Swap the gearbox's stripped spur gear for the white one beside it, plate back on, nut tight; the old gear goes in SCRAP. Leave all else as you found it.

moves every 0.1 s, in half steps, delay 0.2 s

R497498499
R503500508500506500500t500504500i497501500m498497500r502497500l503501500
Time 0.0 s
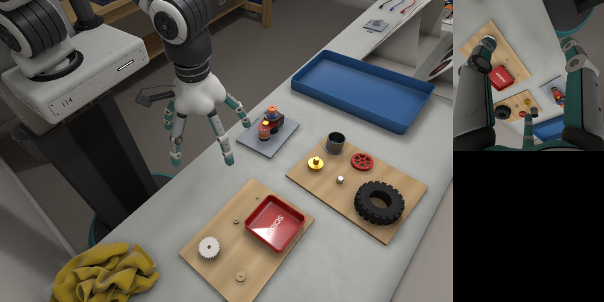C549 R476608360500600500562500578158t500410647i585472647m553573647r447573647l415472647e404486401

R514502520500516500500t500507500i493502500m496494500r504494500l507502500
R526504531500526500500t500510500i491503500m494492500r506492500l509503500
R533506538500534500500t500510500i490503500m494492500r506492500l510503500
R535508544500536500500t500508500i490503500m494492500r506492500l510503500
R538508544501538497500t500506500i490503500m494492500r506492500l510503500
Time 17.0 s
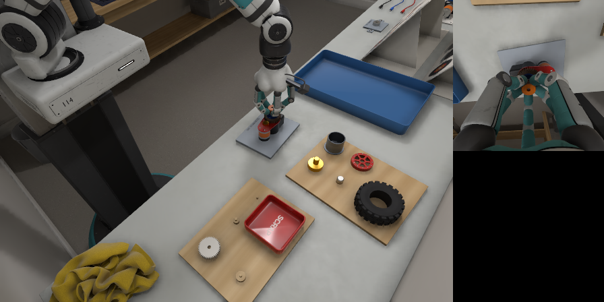C549 R518643415500600500402500520020t500483647i517494646m511514646r489515645l483494646e443510416

Rt500500499i500500499m500500499r500501499l500500499
Rt500499499i501500499m501501499r499501499l499500499
R497498499502504499500t500494499i505499499m503505499r496505499l495499499
R497498499502524499500t500493500i507498500m503506500r496505501l492498500
R497496499500548500500t500495500i505499500m502504501l494498501
R497496499500574500500i502499501l498499501
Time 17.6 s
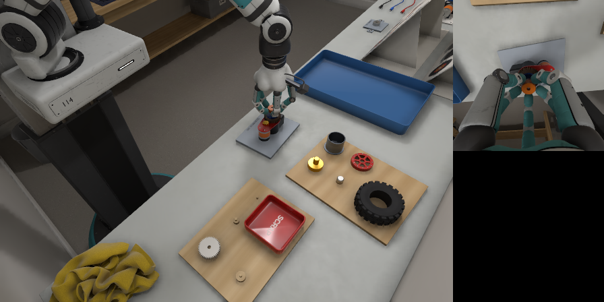C549 R518643415500600500403500523030t500477646i521493646m514518646r486519645l479493645e443510416

R498498501500594500500r500500501
R497498499500604500500
R497498499500606500500
R497498499500604500500
R497498499500604500500
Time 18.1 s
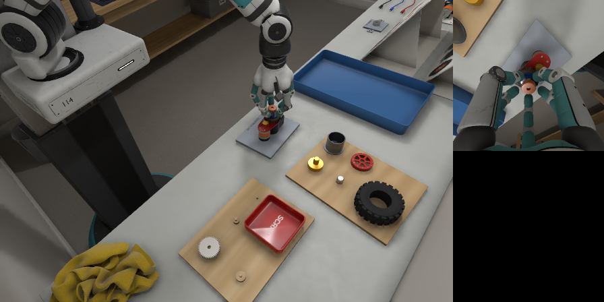C549 R518643415500600500456500590037t500473646i525492647m515521647r485521647l475492646e443510416

R497498499500606500500
R497498499500606500500
R497496499500604500500
R497496499500604500500
R496498501500606500500
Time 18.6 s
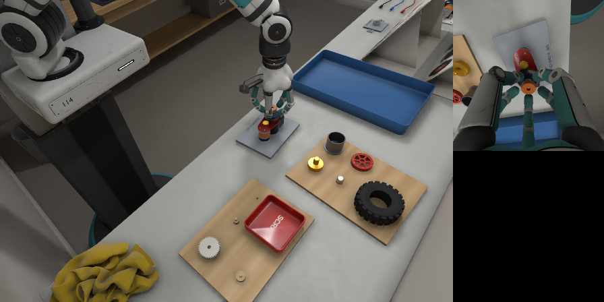C549 R518643415500600500549500587037t500473646i525492647m515521647r485521647l475492646e443510416

R496498501500606500500
R497498499500604500500
R497498499500604500500
R497498499500606500500
R497496499500606500500
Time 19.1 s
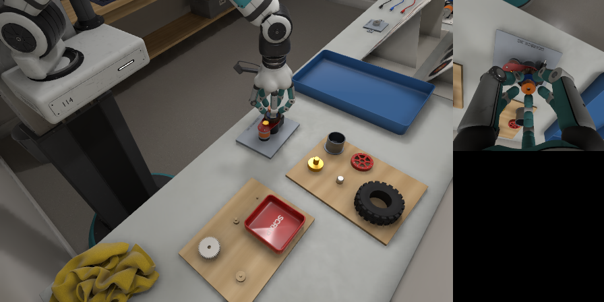C549 R517643415500600500600500509037t500473646i525492647m515521647r485521647l475492646e443510416

R497496499500604500500
R497498499500604500500
R497498499499606498500
R497498499499606498500
R498496501502604499500
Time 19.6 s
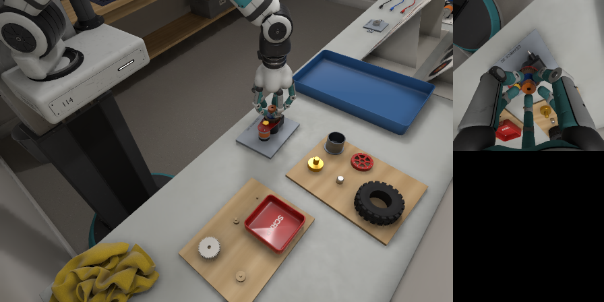C549 R517643415499600500571500429037t500473646i525492647m515521647r485521647l475492646e443510416

R497498499502604499500
R497498499500606500500
R497498499500606500500
R497496499500604500500
R497498499500604500500
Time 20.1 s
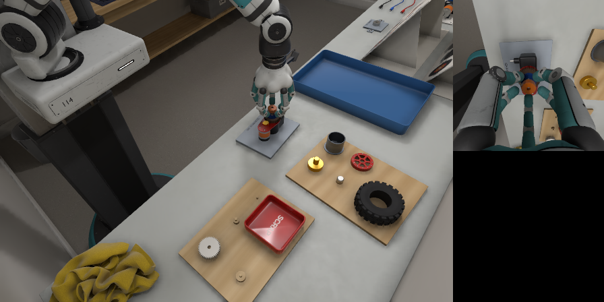C549 R517643415500600500481500402037t500473646i525492647m515521647r485521647l475492646e443510416

R497498499500604500500
R497498499500574500500
R497496499500532500500
hold
hold
